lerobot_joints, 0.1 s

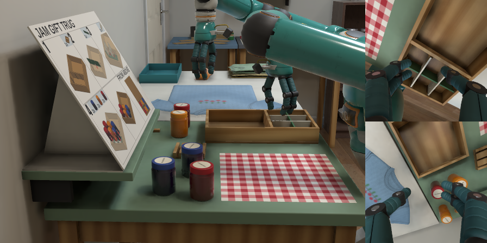R joints 126 74 -65 95 106 -107 -14, 525 -227 172, -1 0 -100, 38 93 0, 58, tips 0 -38 145, 12 37 146, -12 37 146. L joints 139 19 -75 98 -71 91 47, 321 -135 87, -4 5 -100, 47 -88 -6, 55, tips 0 37 145, 12 -36 147, -12 -35 147. Torso joints 305. Base. Camera 508 1115 427, 6 -95 -29, -100 -6 -1
{"right_j1.pos": 126.3, "right_j2.pos": 73.7, "right_j3.pos": -65.3, "right_j4.pos": 95.5, "right_j5.pos": 106.3, "right_j6.pos": -107.2, "right_j7.pos": -13.7, "right_grip.pos": 46, "right_thumb_x.pos": 0.0, "right_thumb_y.pos": -38.1, "right_thumb_z.pos": 145.3, "right_index_x.pos": 11.5, "right_index_y.pos": 36.8, "right_index_z.pos": 146.3, "right_middle_x.pos": -11.5, "right_middle_y.pos": 36.8, "right_middle_z.pos": 146.3, "left_j1.pos": 139.3, "left_j2.pos": 19.5, "left_j3.pos": -74.8, "left_j4.pos": 98.1, "left_j5.pos": -71.3, "left_j6.pos": 90.8, "left_j7.pos": 47.2, "left_grip.pos": 44, "left_thumb_x.pos": 0.0, "left_thumb_y.pos": 36.9, "left_thumb_z.pos": 145.2, "left_index_x.pos": 11.5, "left_index_y.pos": -35.7, "left_index_z.pos": 146.7, "left_middle_x.pos": -11.5, "left_middle_y.pos": -35.2, "left_middle_z.pos": 146.7, "t1.pos": 304.9, "forward.pos": 0.0, "left.pos": 0.0, "turn_left.pos": 0.0}

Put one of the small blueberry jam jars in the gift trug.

{"right_j1.pos": 126.6, "right_j2.pos": 66.1, "right_j3.pos": -65.3, "right_j4.pos": 93.2, "right_j5.pos": 106.4, "right_j6.pos": -106.2, "right_j7.pos": -8.3, "right_grip.pos": 46, "right_thumb_x.pos": 0.0, "right_thumb_y.pos": -38.4, "right_thumb_z.pos": 145.4, "right_index_x.pos": 11.5, "right_index_y.pos": 37.1, "right_index_z.pos": 146.3, "right_middle_x.pos": -11.5, "right_middle_y.pos": 37.1, "right_middle_z.pos": 146.3, "left_j1.pos": 138.8, "left_j2.pos": 27.5, "left_j3.pos": -75.2, "left_j4.pos": 105.6, "left_j5.pos": -69.3, "left_j6.pos": 89.3, "left_j7.pos": 62.6, "left_grip.pos": 46, "left_thumb_x.pos": 0.0, "left_thumb_y.pos": 37.7, "left_thumb_z.pos": 145.1, "left_index_x.pos": 11.5, "left_index_y.pos": -37.5, "left_index_z.pos": 146.5, "left_middle_x.pos": -11.5, "left_middle_y.pos": -36.6, "left_middle_z.pos": 146.6, "t1.pos": 304.9, "forward.pos": -0.2, "left.pos": 0.0, "turn_left.pos": 0.0}
